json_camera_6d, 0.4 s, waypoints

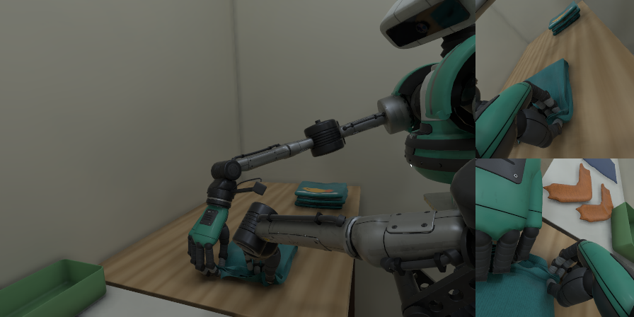R -43 248 674, 15 94 30, -55 33 -77, 8, tips 16 39 121, 21 61 124, 4 63 124, -13 62 122, -28 64 110. L 68 250 618, 8 93 36, -9 37 -93, 7, tips 15 -41 121, 21 -62 124, 4 -64 124, -13 -62 122, -27 -64 110. Base. Camera 1160, -6 -99 -15
{"right": {"position": [-0.043, 0.248, 0.674], "rotation": [0.824, 0.044, -0.564, -0.545, 0.331, -0.770], "gripper": 0.008, "thumb": [0.016, 0.039, 0.121], "index": [0.021, 0.061, 0.124], "middle": [0.004, 0.063, 0.124], "ring": [-0.013, 0.062, 0.122], "little": [-0.028, 0.064, 0.110]}, "left": {"position": [0.068, 0.250, 0.618], "rotation": [0.992, -0.039, -0.116, -0.094, 0.367, -0.925], "gripper": 0.007, "thumb": [0.015, -0.041, 0.121], "index": [0.021, -0.062, 0.124], "middle": [0.004, -0.064, 0.124], "ring": [-0.013, -0.062, 0.122], "little": [-0.027, -0.064, 0.110]}, "base": [0.000, 0.000, 0.000]}

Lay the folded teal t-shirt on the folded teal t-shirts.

{"right": {"position": [-0.043, 0.252, 0.676], "rotation": [0.824, 0.044, -0.565, -0.541, 0.360, -0.760], "gripper": 0.000, "thumb": [0.018, 0.055, 0.115], "index": [0.020, 0.052, 0.121], "middle": [0.004, 0.058, 0.123], "ring": [-0.013, 0.060, 0.122], "little": [-0.028, 0.061, 0.110]}, "left": {"position": [0.069, 0.254, 0.619], "rotation": [0.992, -0.042, -0.122, -0.094, 0.421, -0.902], "gripper": 0.000, "thumb": [0.017, -0.054, 0.116], "index": [0.021, -0.052, 0.121], "middle": [0.004, -0.058, 0.123], "ring": [-0.013, -0.060, 0.122], "little": [-0.027, -0.062, 0.110]}, "base": [0.000, 0.000, 0.001]}
